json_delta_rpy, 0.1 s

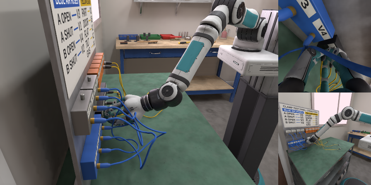R 757 422 127, 89 -11 -44, -4 -98 17, 8, tips 0 -11 145, 10 -4 146, 5 9 146, -8 12 146, -14 -5 146. Base. Camera 639 1000 520, 0 -90 -45, -100 -1 1

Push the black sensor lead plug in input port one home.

{"arm": {"grip": 0.16}}
